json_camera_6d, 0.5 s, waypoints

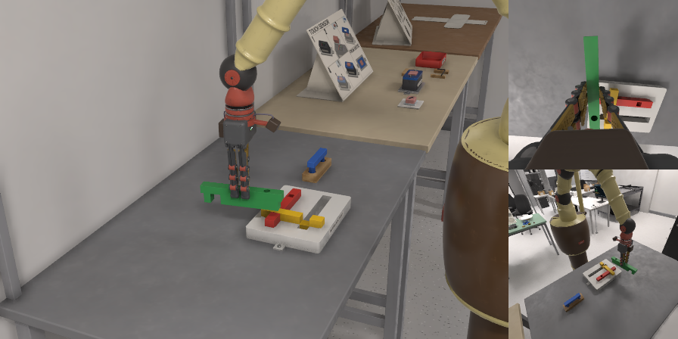R -28 41 1525, 3 91 42, 30 -41 86, 23. Base. Camera 811, -3 -91 -42
{"arm": {"position": [-0.028, 0.041, 1.525], "rotation": [-0.955, -0.102, 0.278, 0.296, -0.409, 0.863], "gripper": 0.023}, "base": [0.000, 0.000, 0.000]}

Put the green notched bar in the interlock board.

{"arm": {"position": [0.042, 0.029, 1.546], "rotation": [-0.958, 0.143, -0.248, -0.285, -0.392, 0.875], "gripper": 0.000}, "base": [0.000, 0.000, 0.000]}
